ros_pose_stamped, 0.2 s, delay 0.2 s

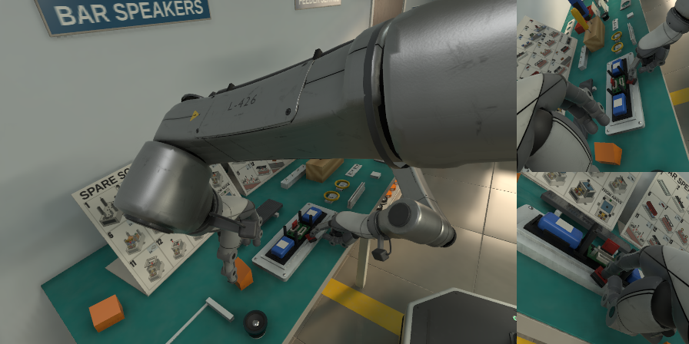R 481 210 13, 25 -7 -97, 92 -31 26, 0, tips 27 85 102, 31 121 130, 6 44 70, -10 41 63. L 566 486 218, 0 0 -100, -21 98 0, 66, tips 12 -10 134, 26 -92 135, 7 -92 135, -11 -44 71. Base. Camera 347 744 565, 48 -73 -49, -86 -49 -11
right_pose: {position: {x: 0.4805, y: 0.2096, z: 0.0126}, orientation: {x: 0.805, y: 0.579, z: 0.079, w: 0.103}}
right_gripper: {position: 0.0000}
right_thumb: {thumb_x: 0.0272, thumb_y: 0.0853, thumb_z: 0.1018}
right_index: {index_x: 0.0310, index_y: 0.1205, index_z: 0.1303}
right_middle: {middle_x: 0.0055, middle_y: 0.0439, middle_z: 0.0701}
right_ring: {ring_x: -0.0104, ring_y: 0.0408, ring_z: 0.0633}
left_pose: {position: {x: 0.5662, y: 0.4858, z: 0.2180}, orientation: {x: 0.103, y: -0.995, z: 0.002, w: 0.001}}
left_gripper: {position: 0.0662}
left_thumb: {thumb_x: 0.0119, thumb_y: -0.0097, thumb_z: 0.1336}
left_index: {index_x: 0.0257, index_y: -0.0920, index_z: 0.1351}
left_middle: {middle_x: 0.0067, middle_y: -0.0923, middle_z: 0.1354}
left_ring: {ring_x: -0.0106, ring_y: -0.0437, ring_z: 0.0713}
base: {forward: 0.0000, left: 0.0000, turn_left: 0.000}

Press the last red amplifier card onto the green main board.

right_pose: {position: {x: 0.4793, y: 0.2083, z: 0.0107}, orientation: {x: 0.798, y: 0.590, z: 0.076, w: 0.098}}
right_thumb: {thumb_x: 0.0274, thumb_y: 0.0857, thumb_z: 0.1024}
right_index: {index_x: 0.0310, index_y: 0.1152, index_z: 0.1322}
right_middle: {middle_x: 0.0056, middle_y: 0.0436, middle_z: 0.0694}
right_ring: {ring_x: -0.0104, ring_y: 0.0408, ring_z: 0.0632}
left_pose: {position: {x: 0.5662, y: 0.4859, z: 0.2179}, orientation: {x: 0.103, y: -0.995, z: 0.002, w: 0.001}}
left_gripper: {position: 0.0664}
left_thumb: {thumb_x: 0.0122, thumb_y: -0.0098, thumb_z: 0.1336}
left_index: {index_x: 0.0257, index_y: -0.0916, index_z: 0.1351}
left_middle: {middle_x: 0.0066, middle_y: -0.0925, middle_z: 0.1354}
left_ring: {ring_x: -0.0105, ring_y: -0.0437, ring_z: 0.0714}
base: {forward: 0.0000, left: -0.0001, turn_left: 0.000}
